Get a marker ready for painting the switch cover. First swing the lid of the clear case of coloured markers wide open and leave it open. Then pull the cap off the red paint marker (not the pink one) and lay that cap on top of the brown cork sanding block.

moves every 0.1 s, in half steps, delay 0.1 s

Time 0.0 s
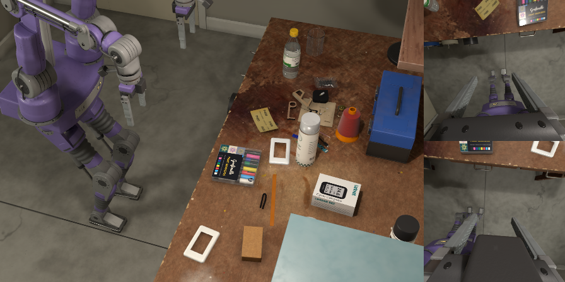C548 R431793547500600500468500405080e347725608 L469780623500600500468500405080e386729684

hold
R500492500 L500492500
R503476499e502478501 L503476499e502478501
R505458498e502456501 L505458498e501454503
R508450497499500497500e502444501 L505448498499500497500e498438504
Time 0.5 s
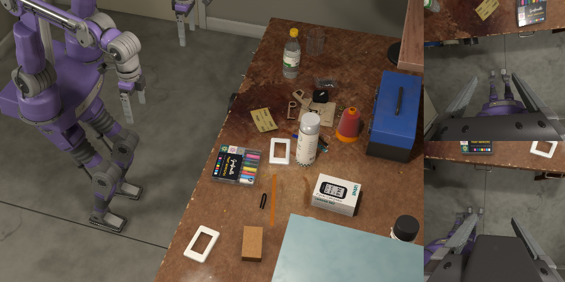C548 R431789547500600500468500405080e347724608 L469776623500600500468500405080e387728683

R505456498e501448503 L505456498e497442505
R497464501500500500500e501452503 L500464500500500500500e500446504
R492478503501500503500e504460502 L495480502501500503500e500454504
R495498502 L495498502
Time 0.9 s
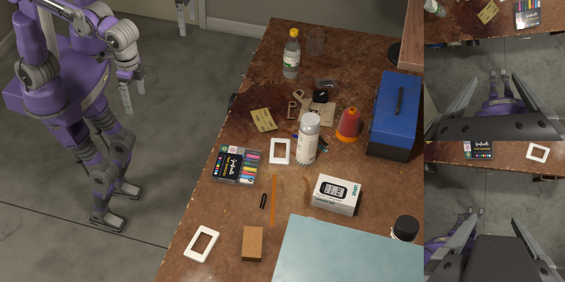C548 R432780547501600499468500405080e347713609 L470767623501600499468500405080e386715684

R497506501 L497506501
hold
hold
hold
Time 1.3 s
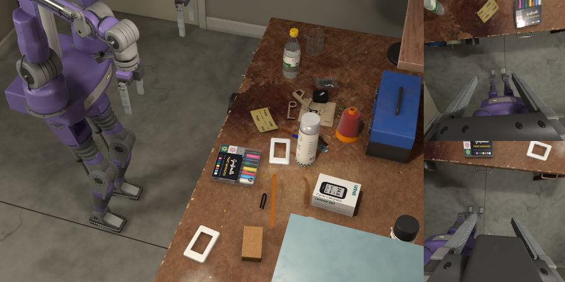C548 R431780548500600500468500405080e347710609 L469767623500600500468500405080e386712685

R516510499501500503470 L518514487498500499460
R527524500502498505500 L529530475492500498460
R538540504502498505500 L541548460487500495460
R549552510501498507500 L554560449484502492460
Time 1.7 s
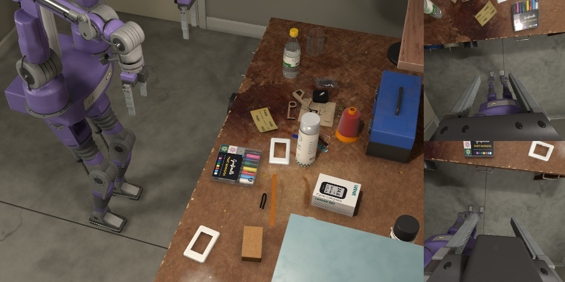C548 R436785548498600501469500405063e352711606 L474773618502600495468496405052e389713683

R560560511502498510500 L562568442482502491468
R566562512503498511500 L565570439480502492500
R564564511504496509500 L565570439480500492500
R562564510503496508500 L563570440480500492500
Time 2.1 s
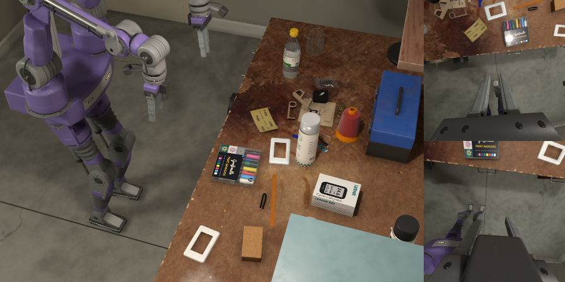C548 R447797550491600502470499405050e363713600 L486787607507598482466486407020e395716679

R562564512502498510500 L561570439480502492500
R562564510503498511500 L563568440480502490500
R562564510504496509500 L564568441482500491500
R562564510503496508500 L563568440481500493500
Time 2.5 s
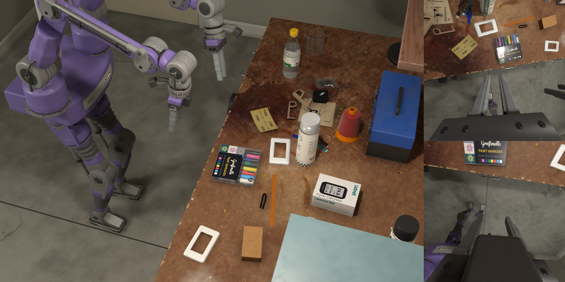C548 R461811552483598504472500404050e379721593 L499802594513594468464475410020e406722672

R562564510502498510500 L561568439480502492500
R563562513503498511500 L562568442480502490500
R563564513504498509500 L564568443480500490500
R562564510503498508500 L563568440480500492500
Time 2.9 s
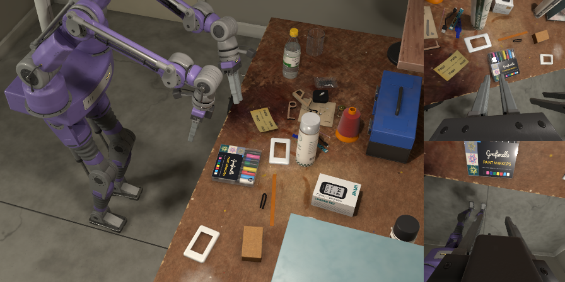C548 R474825554476597506474500403050e396734589 L512817580518588455462464415020e417731664

R554568508503496508500 L562568442480502492500
R544572507502496505500 L560570441482502491500
R529576506501498503500 L553572442486500493500
R512576502 L544574442489500494500
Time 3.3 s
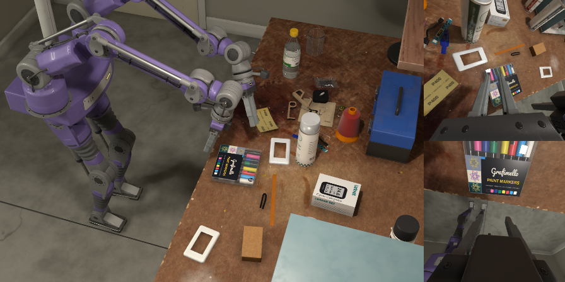C548 R485840556470595507477500403050e409750586 L525832567522580444459455421020e429747657

R503560499 L535580442493500496500
R500540500500500500500 L527580444
R500520500 L518562457
L510542472
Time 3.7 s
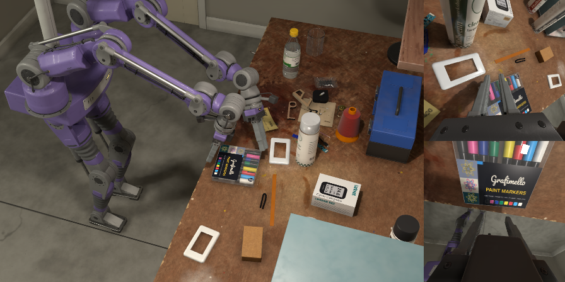C548 R486852556470595507477500403050e414758585 L532850554523577440458453423020e437772648

L505520487
hold
hold
hold
hold
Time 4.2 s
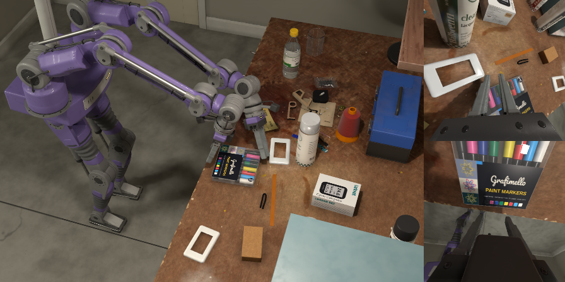C548 R486852556470595507477500403050e413758585 L533853552523577440458453423020e438775647

R500514500 L500516500
R502530501 L497530501
R503534499 L497532501
R503526499 L497526501
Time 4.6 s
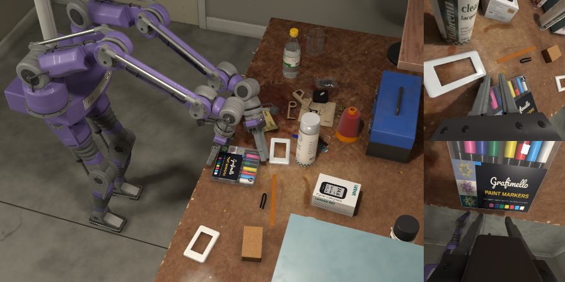C548 R486856556470595507477500403050e414760585 L533857553524577440458453423020e438777647

R505516498 L493516501
R510506498 L490506502
R510500498 L490506502
R508498497 L491506500
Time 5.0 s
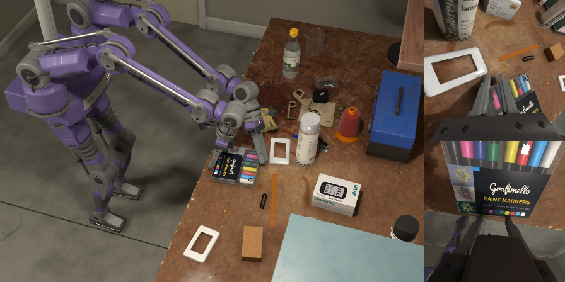C548 R488859555470595507477500403050e416763584 L532859553524576440458453423019e438777647

R505496496500504500500 L491504491501504503500
R504492493500508500500 L490504484501508503500
R503484490499510493500 L491506473500510504500
R504476488495512484500 L493506465501512503500
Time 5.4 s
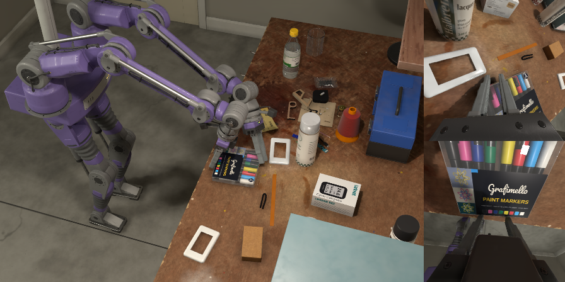C548 R488857554472596508472500404050e415763583 L531859551522576439455453424019e438780646

R506472489491510473500 L492506467499512502500
R509470491490508468500 L495506475499510502500
R513468493489504465500 L495506484
R515466492488502462500
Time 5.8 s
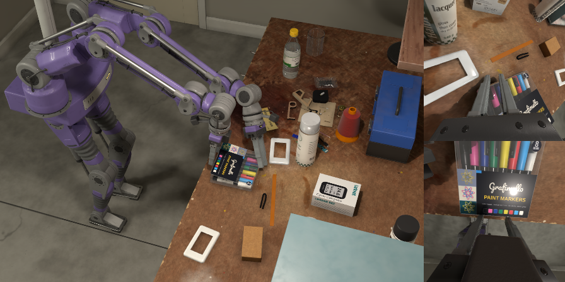C548 R489851553490599503467500406050e409751585 L531859547518577439451453427019e438786645

R520466492488502462500
R523468490489502465500 L496504491
R529470488489500465500 L500496491
R536470487488500462500 L505488491
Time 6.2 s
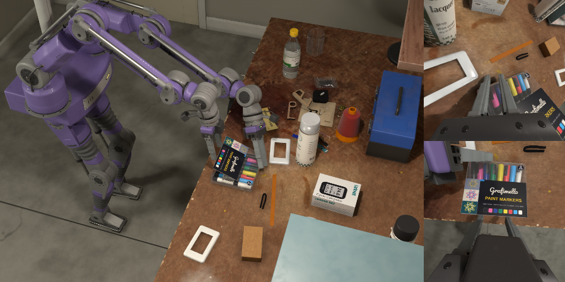C548 R493844551516599494467500406050e399737588 L531859547518577438451453427019e439787645

R539466486487500464500 L510484507
R546462486487500464500 L513482527
R556460484490500468500 L519476550
R562460480491500473500 L524472567
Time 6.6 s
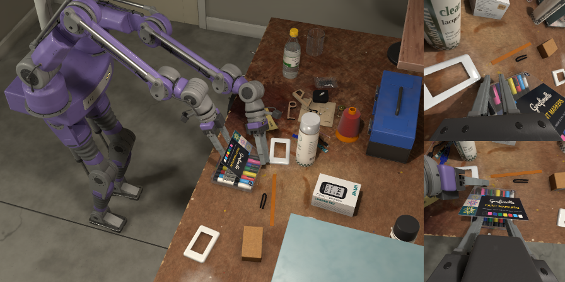C548 R503835548544589485467500406050e394731590 L534855552517577438450453427020e440783647

R568466477493500478500 L513472566502500505500
R571474476495500484500 L496474555505500512500
R574484475 L473478535509500518500
R575492473497500496500 L451484520512500524500
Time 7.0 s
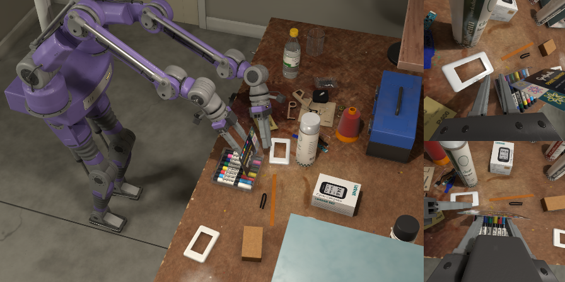C548 R517830543553583482467500406050e396734589 L534850563513579440453452426020e441775652

R574508475497500496500 L438488506515500528500
R568522477498502495500 L435488504517500529500
R557540482 L436488505517500529500
R539548486501500498500 L439486504515498528500
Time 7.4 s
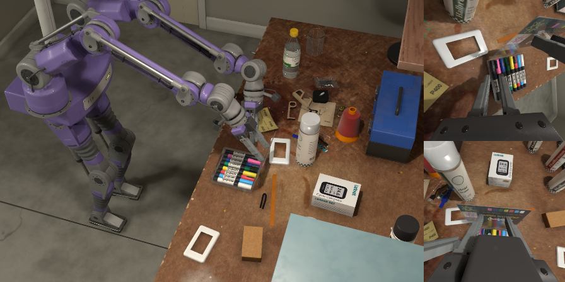C548 R532832537555581480466500406050e406746586 L521847565497586449463452420020e439770652

R506534488507500495500 L453490503511500522500
R475510487516502490500 L468494501506500514500
R450498483525502486500 L480498494505500507500
R439494482532502483500 L486502484509500500500
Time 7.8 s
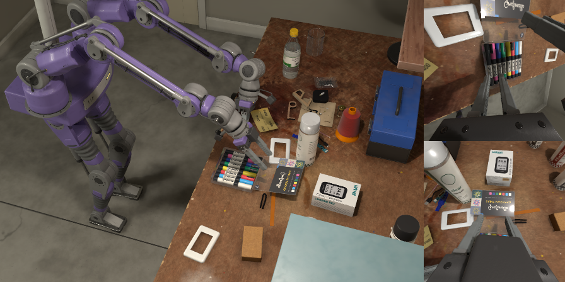C548 R531838535559580486466509406050e408751583 L512845566485588456470453417020e437769650

R437494478534502482500 L484506469513500496500
R437494478534502482500 L477508458516500495500
R437494478534504482500 L472510454519500494500
R437494478534504482500 L474508450522500493500
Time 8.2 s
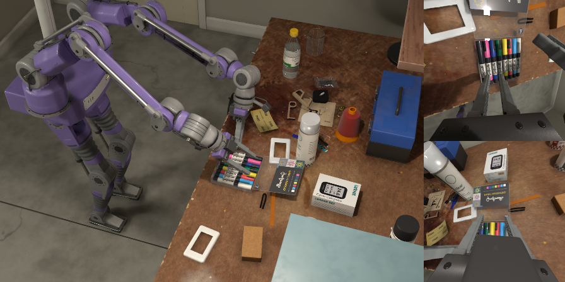C548 R516836530571570505467540414050e398743575 L507846558488594467469465412020e435775643

R437494478534502482500 L475506458520500492500
R441494478532502483500 L482504477
R464494488519500490500
R488498498 L502500501500500500500
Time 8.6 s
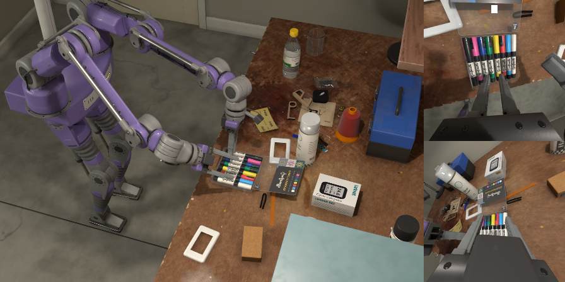C548 R505835526579559517471559425050e394742570 L504847552491597476468474409020e432786638

hold
hold
hold
R500500500
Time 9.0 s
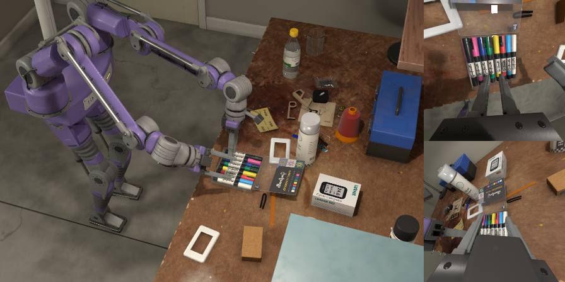C548 R504835526579559518472560425050e393742569 L504847552491597476468474409020e432788637

R494500499504500497487 L497504494502500496500
R482498495510502494500 L489512483505498487500
R470496489515502492500 L481518472506496480500
R460494486521500491500 L476518467508494477500
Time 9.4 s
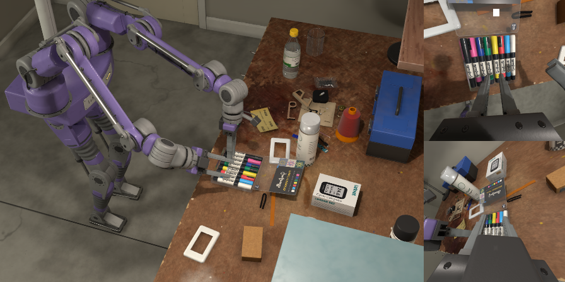C548 R502835526581555520473564428037e392742568 L502849549498597477467478408020e431782637

R460496486522500489500 L478518468508494475500
R466496487519500490500 L480516469509496478500
R477498492513500493500 L487518477506496485500
R490500497 L494524490502498492500
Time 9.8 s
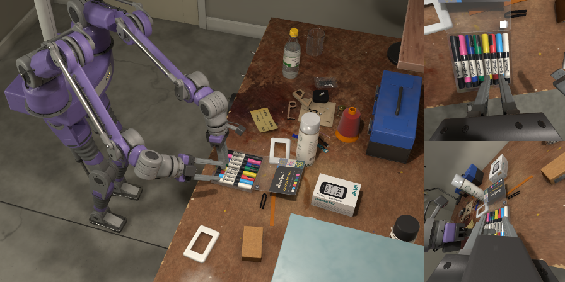C548 R493834523585545527479576439037e389744563 L497853542515597483468489406020e423773632

L500526500
L500522500
L499516502
L502508505
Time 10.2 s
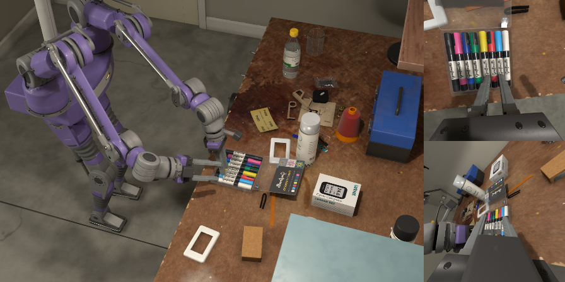C548 R493834523585545527479577439037e389744563 L497857542517597483468489406019e423775631

R500500500 L503506511
L504506518
L506506519
L506506519
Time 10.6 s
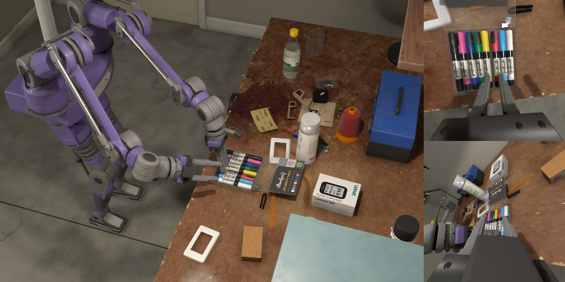C548 R493834523585545527479577439037e389744563 L498858545517597483468489406019e423772632

R502502501 L504500513494500508500
R508504506 L502488505484502519500
R516506513 L500482496475506526500
R522508518 L499486488473506526500
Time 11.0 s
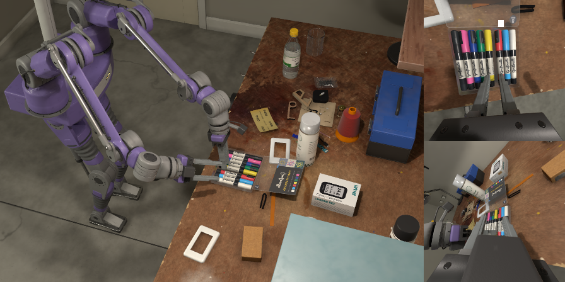C548 R494834524585545527479577439037e389744563 L499856547508597476468480407020e425770635

R521510520 L498492486472506528500
R517508515 L498496487472506528500
R511504510 L498496495479504523500
L499496497490502511500
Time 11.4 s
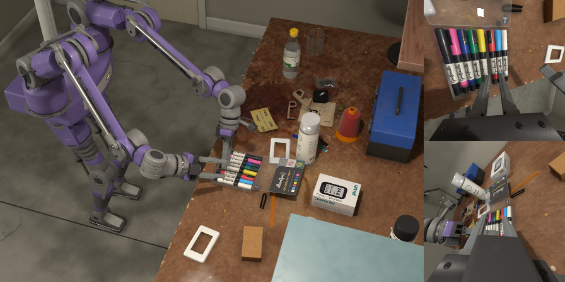C548 R498836527585545527479577439037e392746564 L498854544486589457472454416020e432776640

hold
R498500499
hold
hold
R504500502 L494510499
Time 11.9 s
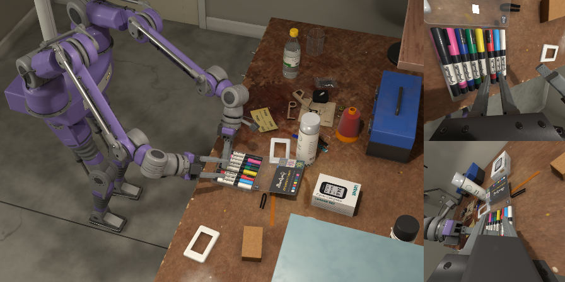C548 R498836527585545527479577439037e392746564 L498854544485588456472453416020e432777640

R504502505 L490520497
R509504509 L490520493
R511506510 L493520492
R513508509 L493524492
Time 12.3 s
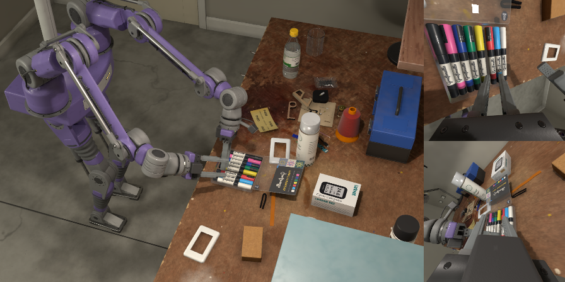C548 R499836528585545527479577439037e393746564 L497856544486588455472453416019e432776639

R513506509 L498524495
R511502508 L498516495
R508502506 L501508498
hold
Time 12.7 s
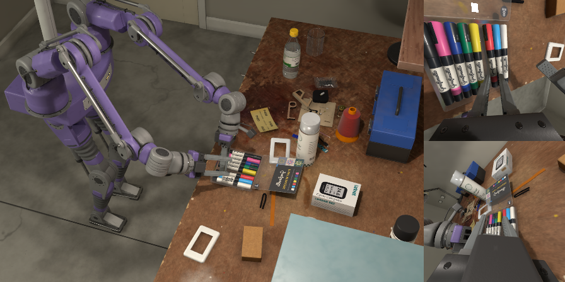C548 R502837530585545527479577439037e394747565 L496860542485588456472453416019e432779638

hold
R501500498
hold
L500504500500500500481
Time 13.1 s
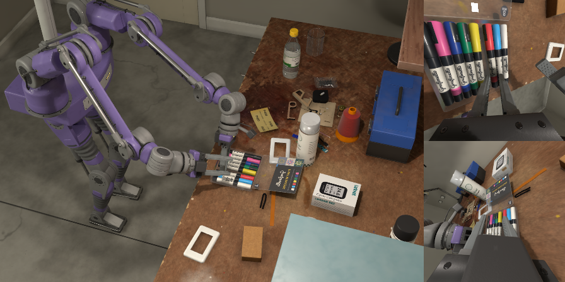C548 R503838531585545527479577439037e394747565 L496860542485588456472453416019e432779638

hold
hold
hold
R502500501 L502502501
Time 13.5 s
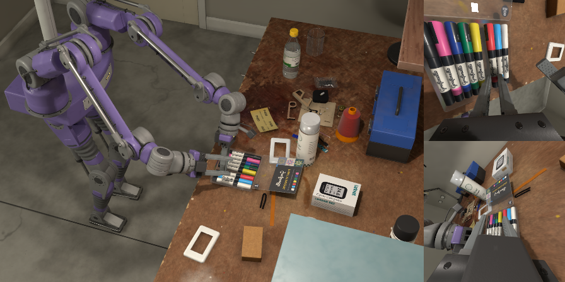C548 R503838531585545527479577439037e394747565 L496860542485588456472453416015e432779638

R508504502 L503496504500500500500
R513508505 L503486506
R521510507 L503466506
R525512508 L502448505
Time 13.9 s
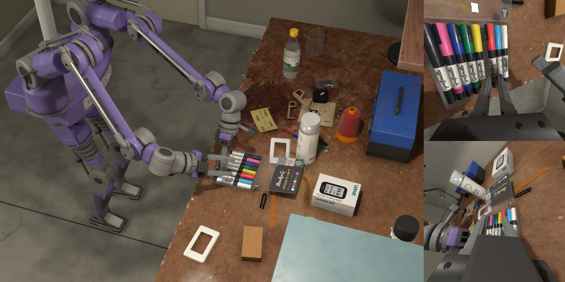C548 R505839531585545527479577439037e395748565 L496858543485588456472453416015e432778639

R522512509 L499440502
R515510506 L500444500
R508506502 L500464500
hold
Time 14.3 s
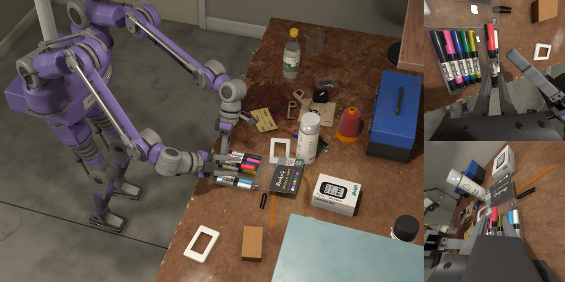C548 R509841533585545527479577439037e398751566 L496846543485588456472453416015e431772640

hold
hold
R514506507499498497500
R531512514500496496500
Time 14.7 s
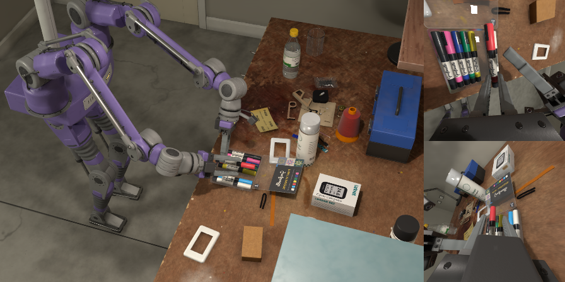C548 R509841533585545527479577439037e398751566 L496846543485588456472453416015e431771640

R538516518500496496500
R536516517498498495500
R528512512
R517508507
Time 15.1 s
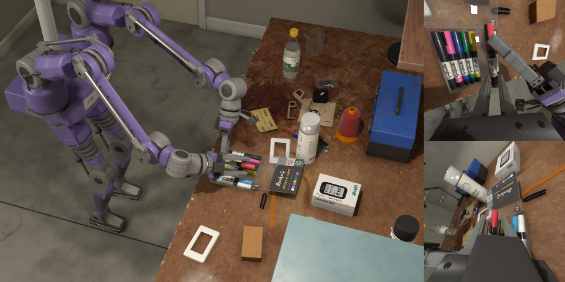C548 R517844536586542529484577438037e402756566 L496846543485588456472453416015e431771640

R509504505
hold
hold
hold
R498500499500498500463
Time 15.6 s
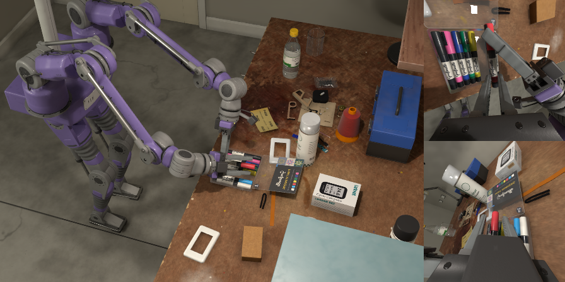C548 R519845537586542529484577438037e403758566 L496846543485588456472453416015e431771640

hold
hold
hold
hold
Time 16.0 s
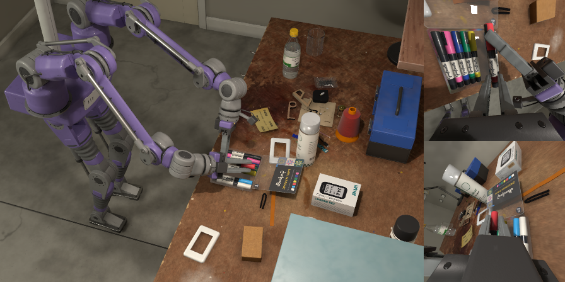C548 R519845537586542530484577438016e403758566 L496846543485588456472453416015e431771640

hold
R503500499 L498500499
R505500498 L495500502
R511500497 L487500502
R518500496 L478500504
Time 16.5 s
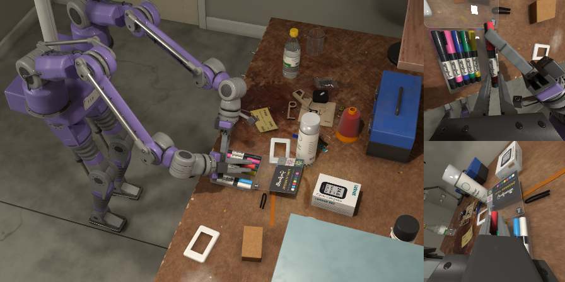C548 R519845537586542530484577438016e403759566 L496846544485588455472453416015e430770640

R521500495 L474500507
R522498493 L470500509
R515496483495502502500 L477500509
R504492466489502503500 L489500503
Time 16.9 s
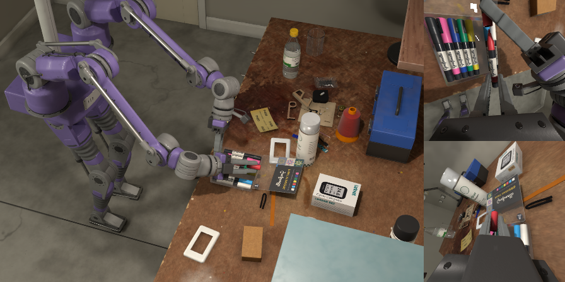C548 R524845535586542530484576438016e405761566 L490846545485588455472453416015e428763642

R496488444481502506500
R491488423473502509500
R492492417469506511500 L501502498
R494500416468512513500 L503504499
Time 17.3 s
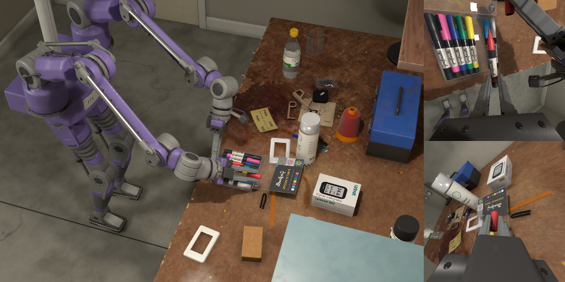C548 R522842520583552519478562425016e402760563 L490846545485588456472453416015e427762642

R497506419469514516500 L508508497
R497508419471514517500 L512512495
R497508419472514515500 L515516492
R497508419470514514500 L520518492
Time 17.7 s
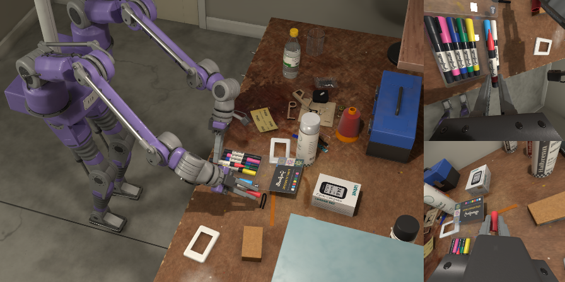C548 R521844504578563501465544417016e402760563 L491848545485588456472453416015e428764641

R495506419470514514500 L519518494
R495506419470516514500 L516518495
R495506419470516514500 L514514494
R497506419469514516500 L511510497
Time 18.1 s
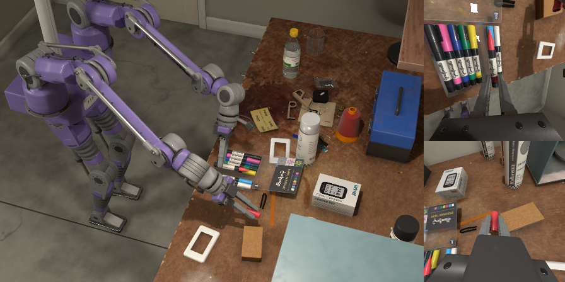C548 R520845487570569479453522414016e403764561 L495852543485588456472453416015e430772640

R497504428475512514500 L505504498
R496504442478512511500 L503502499
R497502462486508506500
R498500486 L500500500
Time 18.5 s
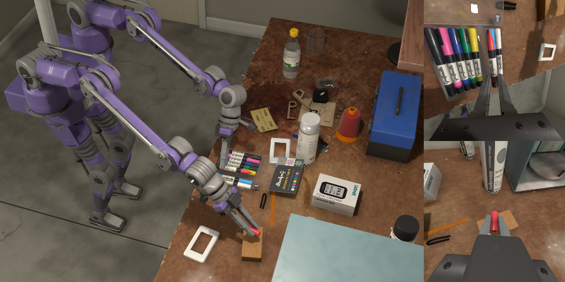C548 R519846472560570461445502417016e405771560 L496853543485588456472453416015e431775639

R499500497
R500500500499500502500
hold
R500500500500500500500
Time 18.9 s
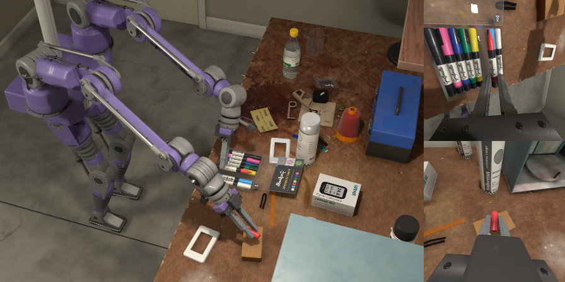C548 R519846471559570460444500417016e405773560 L496853543485588456472453416015e431775639

R499510497 L500508500
R498528495 L498522499
R498536495 L498530499
R500530496 L499528497
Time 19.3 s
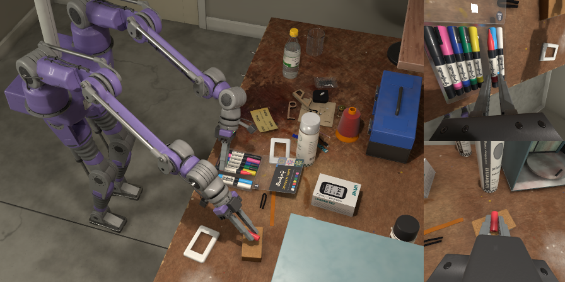C548 R519850471560570460444500417016e406775559 L496856542485588456472453416015e431776639

R500520500 L501520498
R499514502 L500512500
R500508500 L499506502
hold
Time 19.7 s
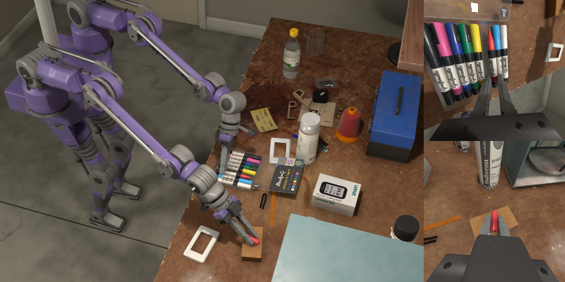C548 R519854471560569460444500417016e406778558 L496860542485588456472453416015e432779638

hold
hold
R500504500500500500515 L501500498500500500514
R500504500500500500511 L501500498500500500504
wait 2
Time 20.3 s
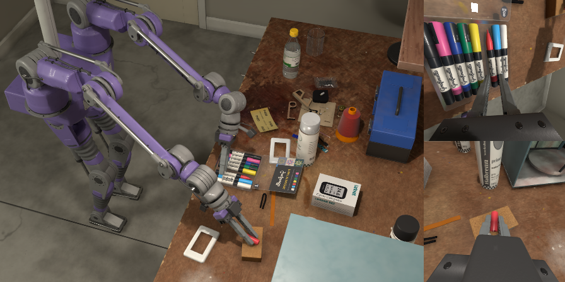C548 R518854471560569460444500417020e406778558 L496859542485588456472453416028e432779638

hold
hold
R497494501 L501496503
R494482503 L503486508
